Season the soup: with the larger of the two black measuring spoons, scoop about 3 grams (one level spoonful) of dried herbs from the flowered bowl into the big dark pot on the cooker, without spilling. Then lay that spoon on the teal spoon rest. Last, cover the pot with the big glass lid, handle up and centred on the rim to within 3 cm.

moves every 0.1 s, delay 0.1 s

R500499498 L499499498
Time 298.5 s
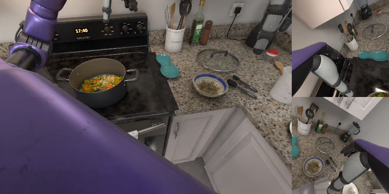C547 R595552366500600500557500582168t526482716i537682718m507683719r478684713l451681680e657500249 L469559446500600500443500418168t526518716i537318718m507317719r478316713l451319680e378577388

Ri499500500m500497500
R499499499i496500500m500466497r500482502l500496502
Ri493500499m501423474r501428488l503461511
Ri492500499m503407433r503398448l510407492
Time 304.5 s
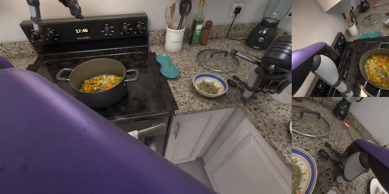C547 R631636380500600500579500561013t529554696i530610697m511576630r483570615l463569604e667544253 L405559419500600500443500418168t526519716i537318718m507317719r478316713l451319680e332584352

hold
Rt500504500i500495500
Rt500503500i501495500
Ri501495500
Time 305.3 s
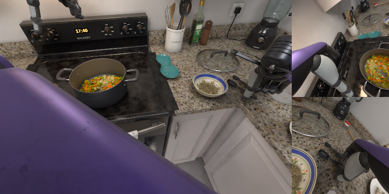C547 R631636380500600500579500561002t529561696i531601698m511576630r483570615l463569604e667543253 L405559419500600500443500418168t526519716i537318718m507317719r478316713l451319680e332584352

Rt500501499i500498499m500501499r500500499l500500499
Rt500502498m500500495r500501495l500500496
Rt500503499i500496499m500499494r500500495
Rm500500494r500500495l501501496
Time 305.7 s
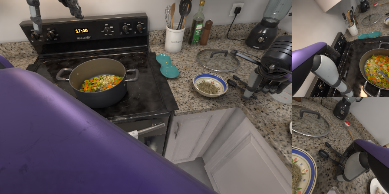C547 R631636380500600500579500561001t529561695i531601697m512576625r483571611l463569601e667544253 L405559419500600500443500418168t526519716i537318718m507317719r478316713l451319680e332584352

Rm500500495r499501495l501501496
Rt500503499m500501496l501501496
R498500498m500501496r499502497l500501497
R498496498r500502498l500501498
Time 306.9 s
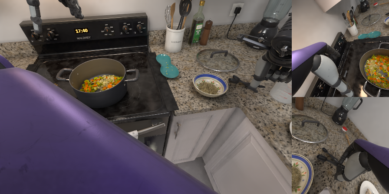C547 R630616380503600499575498566000t530562695i531599698m511577616r482573604l462571594e667532252 L405559419500600500443500418168t526519716i537318718m507317719r478316713l451319680e332584352

R486469500495487493500t501506498i501494497m500501496r500501496l500501497
R484471500495485493500
R484471499496484492500t500506498m500501496r500502497l500501497
R485474498496485492500
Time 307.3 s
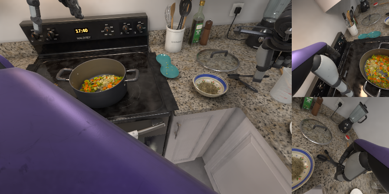C547 R625603380516599494558496582000t530563696i531599698m511578612r483574600l461572591e663522253 L405559419500600500443500418168t526519716i537318718m507317719r478316713l451319680e332584352

R483478499495486491500
R479485499495488490500
R477491499495489488500
R475495499495490487500
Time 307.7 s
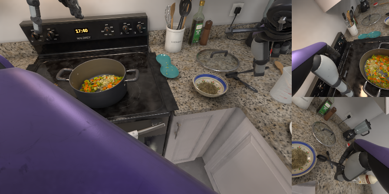C547 R617596379533594491540495592000t530563696i531599698m511579610r482575599l461573590e656515258 L405559419499600500443500418168t526519716i537318718m507317719r478316713l451319680e332584352

R475496499495490486500
R475497498495490486500
R474499498495490486500
R476501499495490486500
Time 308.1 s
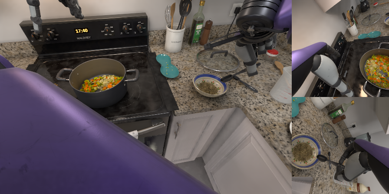C547 R608594379554583490524495597000t530563696i531599698m511579610r482575599l461573590e644509266 L405559419499600500443500418168t526519716i537318718m507317719r478316713l451319680e332584352

R477507499495490486500
R480515501495490486500m500500499r500500499
R484517501497492487500
R491510500499495493500
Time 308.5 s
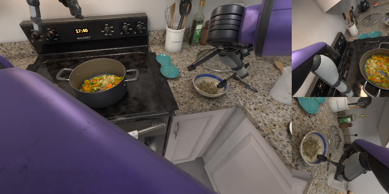C547 R601599380573569494510499600000t530563696i531599698m511579610r483575598l461573589e632507274 L405559419499600500443500418168t526519716i537318718m507317719r478316713l451319680e332584352

R497502499
hold
hold
hold
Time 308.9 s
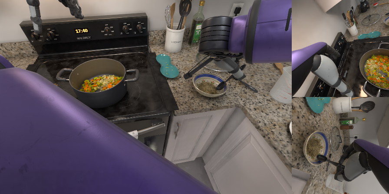C547 R601600380574568495508499600000t530563696i531599698m511579609r483575598l461573589e631507275 L405559419500600500443500418168t526519716i537318718m507317719r478316713l451319680e332584352

hold
R499499498
hold
hold
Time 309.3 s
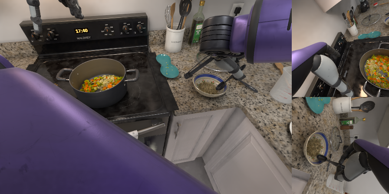C547 R600600380573568495508499600000t530563696i531599698m511579609r483575598l461573589e631507274 L405559419500600500443500418168t526519716i537318718m507317719r478316713l451319680e332584352

R499509500
R498518501
R492517504e494522512
R485508508e494529514
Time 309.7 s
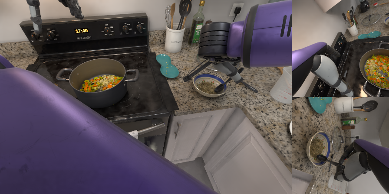C547 R599606381573568495508499600000t530563696i531599698m511579609r483575598l461573589e630511277 L405559419500600500443500418168t526519716i537318718m507317719r478316713l451319680e332584352

R476501510e491539518
R473500511e490546519
R473501513501500501500e491550517
R478500512501499502500e494547513
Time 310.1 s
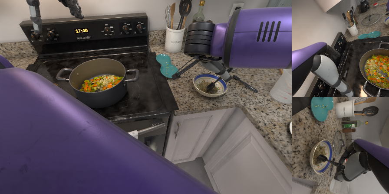C547 R589606387572569494509499600000t529563696i531599698m511579609r483575598l461573589e626527283 L405559419500600500443500418168t526519716i537318718m507317719r478316713l451319680e332584352

R494493505501499500500e502533505
R513485500501499497500e510514497
R531490508501499497500e515506493
R540497519e516499491
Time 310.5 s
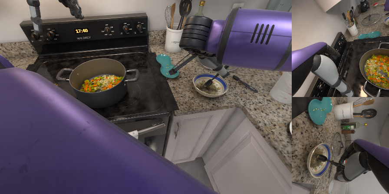C547 R592602390573568495508499600000t529563696i531599698m511579609r483575598l461573589e629533284 L405559419500600500443500418168t526519716i537318718m507317719r478316713l451319680e332584352

R533505516e511501494
R516507506e507506497
R496508496e502513501
R485503495e496516505
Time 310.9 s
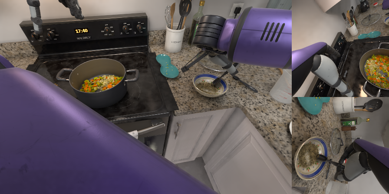C547 R601606394573568494508500600000t529563696i531599698m511579609r483575598l461573589e631533282 L405559419500600500443500418168t526519716i537318718m507317719r478316713l451319680e332585352

R476501494e488516509
R471501493e483511511
R469500493500500501500e483508510
R474499493500500503500e489509507
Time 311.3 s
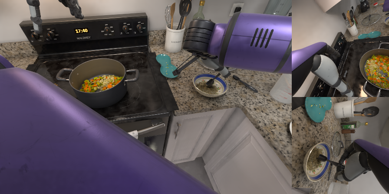C547 R589606392572569496508498600000t529563696i531599698m511579609r483575598l461573589e627535285 L405559419500600500443500418168t526519716i537318718m507317719r478316713l451319680e332584352

R493492494500500500500
R513486495499501498500
R533488493499501499500e520491488
R544496489e532494481
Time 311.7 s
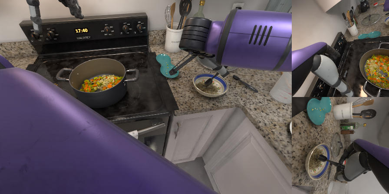C547 R593602389574567495508498600000t529563696i531599698m511579609r483575598l461573589e629531283 L405559419500600500443500418168t526519716i537318718m507317719r478316713l451319680e332584352

R536505490
R518509495
R497508500
R484504502
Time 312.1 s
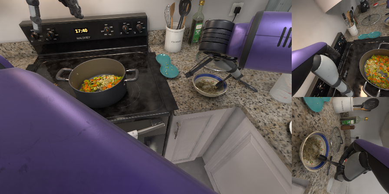C547 R602605387572569496508499600000t529563696i531599698m511579609r483575598l461573589e637531278 L405559419499600500443500418168t526519716i537318718m507317719r478316713l451319680e332584352

R475502502500500500500
R472501502501500503500
R474501502502500509500
R479502502502500514500
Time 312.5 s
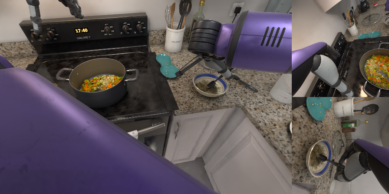C547 R591607389568573496508498600000t529563696i531599698m511579609r483575598l461573589e632532282 L405559419500600500443500418168t526519716i537318718m507317719r478316713l451319680e332584352

R490503500502500517500e520523491
R500504499503500519500
R508506498503500519500
R513510497503500519500
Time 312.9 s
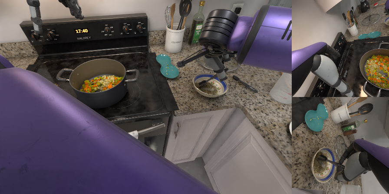C547 R588611389548588498509498600000t529563696i531599698m511579609r483575598l461573589e642540276 L405559419500600500443500418168t526519716i537318718m507317719r478316713l451319680e332585352

R515512497504500519500
R515513496503500520500t502505498
R513513496503500519500
R512513497503500519500
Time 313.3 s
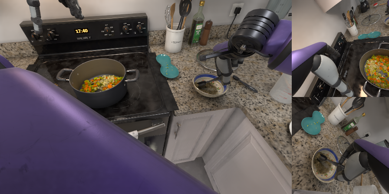C547 R592617389521598502509496599000t529563696i531599698m511579609r483575598l461573589e658551264 L405559419500600500443500418168t526519716i537318718m507317719r478316713l451319680e332585352

R509513497503501519500
R507512498503501519500
R503510498504501517500
R501507499504501516500e511535480
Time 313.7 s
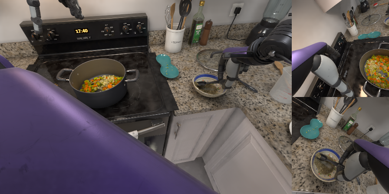C547 R593623389494600505511495599000t530563696i531599698m511579609r483575598l461573589e667564252 L405559419500600500443500418168t526519716i537318718m507317719r478316713l451319680e332585352

R500504498503500515500
R503502498502500515500
R508497498503501515500
R513493497503501515500
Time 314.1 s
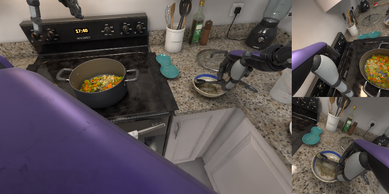C547 R593623389472596508512495599000t530562696i531599698m511579609r483575598l461573589e672573243 L405559419500600500443500418168t526519716i537318718m507317719r478316713l451319680e332584352

R510494497502501510500
hold
hold
hold
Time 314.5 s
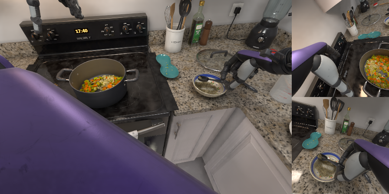C547 R595622388463593510513494599000t530562696i531599698m511579609r483575598l461573589e674576239 L405559419500600500443500418168t526519716i537318718m507317719r478316713l451319680e332584352

R500498499
hold
hold
hold
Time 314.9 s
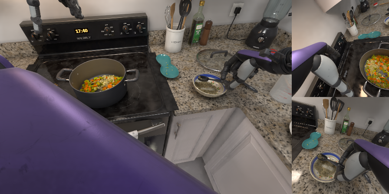C547 R596622388464593510513494599000t530562696i531599698m511579609r483575598l461573589e674576239 L405559419500600500443500418168t526519716i537318718m507317719r478316713l451319680e332584352

hold
hold
hold
hold
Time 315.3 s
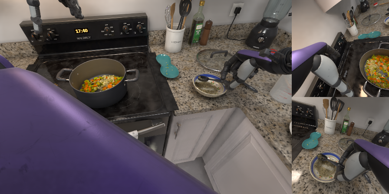C547 R596622388464593510513494599000t530562696i531599698m511579609r483575598l461573589e674576239 L405559419500600500443500418168t526519716i537318718m507317719r478316713l451319680e332584352

hold
hold
hold
R496496499
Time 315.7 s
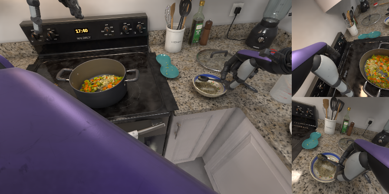C547 R596622388464593510513494599000t530562696i531599698m511579609r483575598l461573589e674576239 L405559419500600500443500418168t526519716i537318718m507317719r478316713l451319680e332584352

R481483498500499501500
R463470497
R452466497500499500500
R448470497
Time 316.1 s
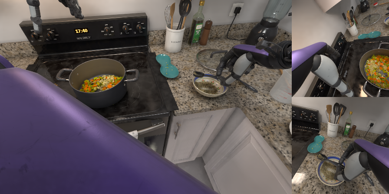C547 R582611388462592510512494599000t530562696i531599698m511579609r483575598l461573589e671572245 L405559419499600500443500418168t526519716i537318718m507317719r478316713l451319680e332584352

R446477498
R445482498
R443484497
R442484498500498500500
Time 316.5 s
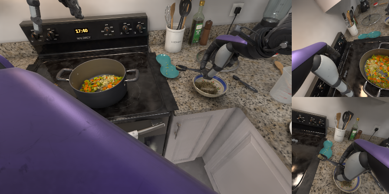C547 R559603387463592510512495599000t530562696i531599698m511579609r483575598l461573589e662567257 L405559419499600500443500418168t526519716i537318718m507317719r478316713l451319680e332584352

R442484498
R443486497
R443487496
R443489495500500501500e467500527
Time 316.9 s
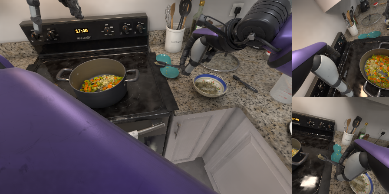C547 R534597386463592509511495599000t530562696i531599698m511579609r483575598l461573589e650561270 L405559419499600500443500418168t526519716i537318718m507317719r478316713l451319680e332584352

R443491494499501501500e466501526
R443493492498501502500e463499526
R443494490497502502500e463495524
R444494489496502502500e468475520
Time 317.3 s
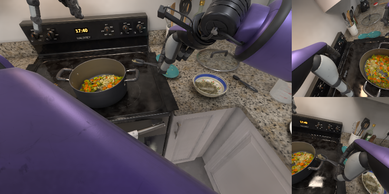C547 R509594383461592506514500599000t530562696i531599698m511579609r483575598l461573589e633558282 L405559419499600500443500418168t526519716i537318718m507317719r478316713l451319680e332584352

R447495489494504503500e470455517
R451495489491505504500e470445513
R456496488488507506500e470447509 Le497493500
R461495488487508507500e470452506
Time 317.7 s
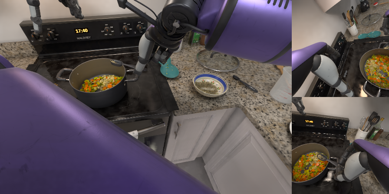C547 R486593378456589496522516596000t530562696i531599698m511579609r483575598l461573589e618534289 L405559419499600500443500418168t526519716i537318718m507317719r478316713l451319680e332584351

R467496488486509507500e472463504
R473496489486510508500e478481504
R479497489486511508500e487504505
R484498489487512508500e491504504
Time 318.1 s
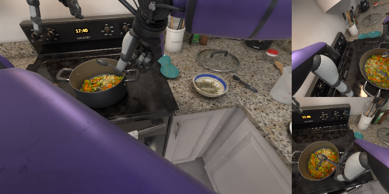C547 R473592372444581484533540585000t530562696i531599698m511579609r483575598l461573589e606522291 L405559419499600500443500418168t526519716i537318718m507317719r478316713l451319680e332584352

R486499489487511508500e494500502
R487498489487511508500e497505502
R488498490486511508500
R489498491486511509500
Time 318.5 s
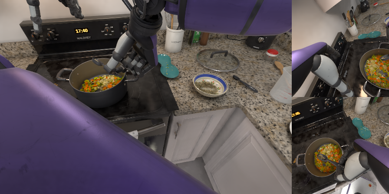C547 R466592367431570479541561568000t530562696i531599698m511579609r483575598l461573589e603521291 L405559419500600500443500418168t526519716i537318718m507317719r478316713l451319680e332584352

R488498491486510509500e500517504
R488498490486510509500e501506501
R488496491487510509500
R490496492487510509500
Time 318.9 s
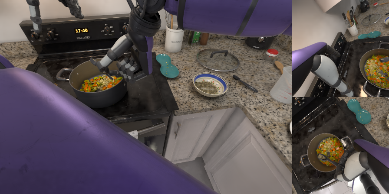C547 R459590363419554479541579545000t530562696i531599698m511579609r483575598l461573589e603523292 L405559419500600500443500418168t526519716i537318718m507317719r478316713l451319680e332584352

R491496493486510510500
R490496494486509511500
R489496495486508511500
R490496495486507512500e507524502 Le498491501
